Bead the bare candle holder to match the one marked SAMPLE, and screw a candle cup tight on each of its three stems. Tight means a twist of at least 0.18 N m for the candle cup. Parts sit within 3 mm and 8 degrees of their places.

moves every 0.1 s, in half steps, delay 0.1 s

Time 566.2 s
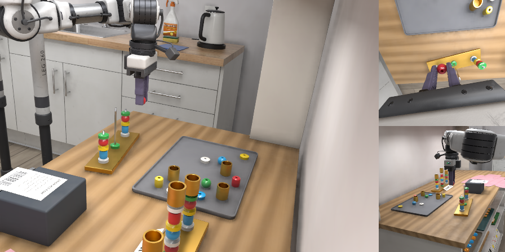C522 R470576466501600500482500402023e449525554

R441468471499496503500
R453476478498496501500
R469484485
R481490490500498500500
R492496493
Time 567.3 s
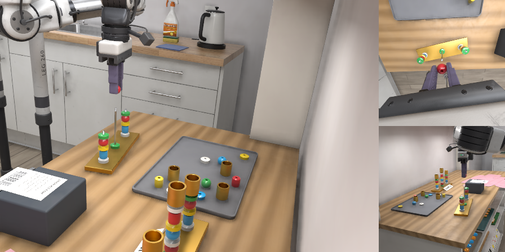C522 R458570460500600500485500401023e451520550

R500514500
R500528500
R500538500
R500540500
R500534500
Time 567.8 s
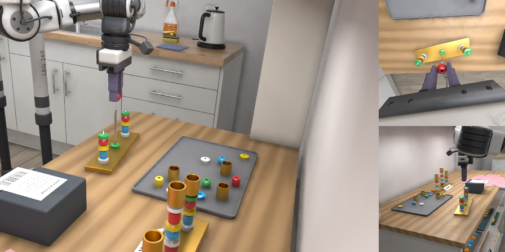C522 R458577460500600500485500401023e451523551

R500526500
R498532501
R500544500
R500556500
R500564500
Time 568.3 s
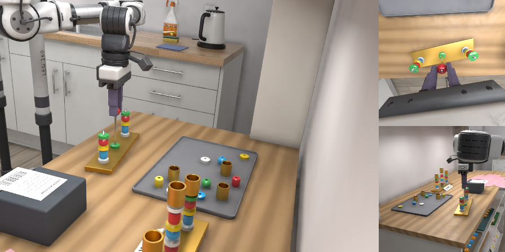C522 R458588460500600500485500401023e452529551

R500562500
R500552500
R500536500
R499524498
hold
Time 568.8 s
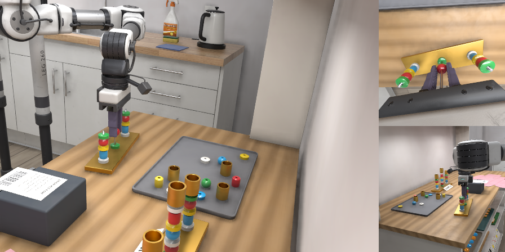C522 R458601460500600500485500401023e452534550

hold
R500500500
hold
R500500500500500500515
R500500500500500500510
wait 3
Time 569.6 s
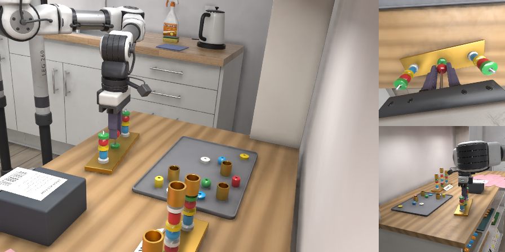C522 R458601460500600500485500401031e452535550

hold
R500498500
R500484500
R500464500
R500436500
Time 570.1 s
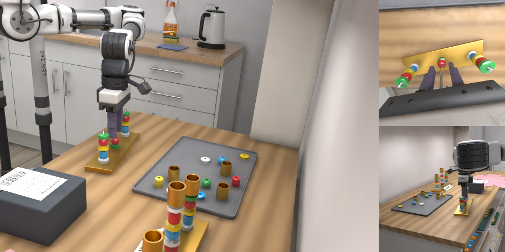C522 R458597460500600500485500401033e452533551

R500414500e496464502
R504410500
R515422498501500502505
R543450495
R574480493
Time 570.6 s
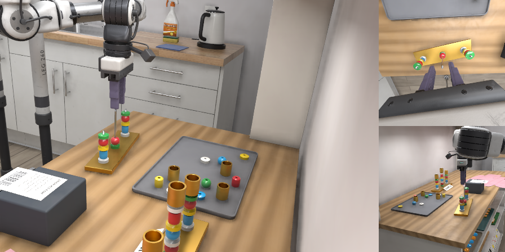C522 R462577460500600500485500401038e452523550

R594510492498498501497
R601532492
R601544492
R600550490
R600552490
